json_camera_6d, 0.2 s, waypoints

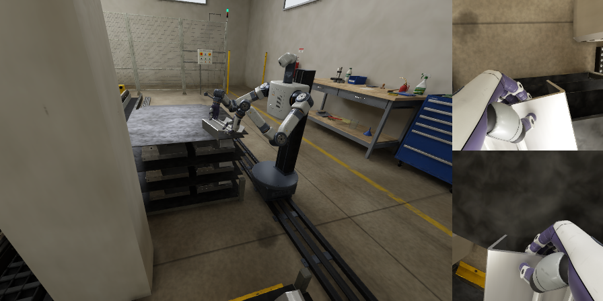R -125 -240 1473, -15 82 -55, -25 51 82, 1, tips 15 43 121, 17 59 124, 5 59 124, -12 61 122, -25 81 108. L -14 -146 1306, -79 22 57, -24 -97 4, 2, tips 15 -42 121, 21 -59 124, 3 -59 123, -12 -60 123, -26 -79 109. Base. Camera 1315, 4 -88 -47
{"right": {"position": [-0.125, -0.240, 1.473], "rotation": [-0.957, -0.260, -0.130, -0.250, 0.509, 0.823], "gripper": 0.001, "thumb": [0.015, 0.043, 0.121], "index": [0.017, 0.059, 0.124], "middle": [0.005, 0.059, 0.124], "ring": [-0.012, 0.061, 0.122], "little": [-0.025, 0.081, 0.108]}, "left": {"position": [-0.014, -0.146, 1.306], "rotation": [-0.562, 0.104, -0.821, -0.242, -0.969, 0.043], "gripper": 0.002, "thumb": [0.015, -0.042, 0.121], "index": [0.021, -0.059, 0.124], "middle": [0.003, -0.059, 0.123], "ring": [-0.012, -0.060, 0.123], "little": [-0.026, -0.079, 0.109]}, "base": [0.000, 0.000, 0.000]}

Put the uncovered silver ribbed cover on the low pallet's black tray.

{"right": {"position": [-0.121, -0.242, 1.468], "rotation": [-0.957, -0.258, -0.133, -0.251, 0.508, 0.824], "gripper": 0.001, "thumb": [0.020, 0.058, 0.114], "index": [0.020, 0.037, 0.113], "middle": [0.005, 0.046, 0.116], "ring": [-0.012, 0.059, 0.121], "little": [-0.024, 0.080, 0.108]}, "left": {"position": [-0.015, -0.150, 1.307], "rotation": [-0.562, 0.105, -0.821, -0.241, -0.970, 0.041], "gripper": 0.000, "thumb": [0.018, -0.058, 0.114], "index": [0.020, -0.036, 0.113], "middle": [0.004, -0.047, 0.117], "ring": [-0.012, -0.058, 0.122], "little": [-0.025, -0.077, 0.109]}, "base": [0.010, 0.074, 0.040]}
